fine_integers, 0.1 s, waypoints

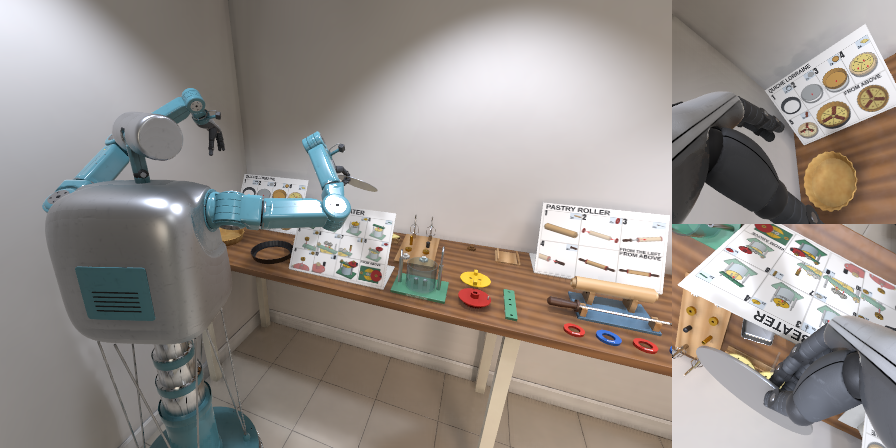R 471 -561 1257, 76 -60 -24, -19 15 -97, 0, tips 16 40 123, 21 53 124, 5 54 124. L 530 -22 1353, 0 0 -100, -100 0 0, 96, tips 15 12 123, 21 -106 124, 4 -106 125. Base. Camera -816 -583 1585, 92 5 -38, 5 -100 -1
47099,-56091,125683,-9267,19133,-14933,0,1606,3989,12333,2108,5342,12411,471,5395,12435,52966,-2194,135282,-22214,22208,16,9600,1514,1195,12310,2121,-10565,12424,410,-10619,12530,0,0,0

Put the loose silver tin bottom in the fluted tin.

45551,-54502,126688,-9286,19178,-14881,0,1729,5498,11718,2006,4554,12113,481,5035,12274,52995,-2060,135236,-22221,22207,6,9600,1514,1195,12311,2121,-10563,12425,410,-10616,12531,4,16,0
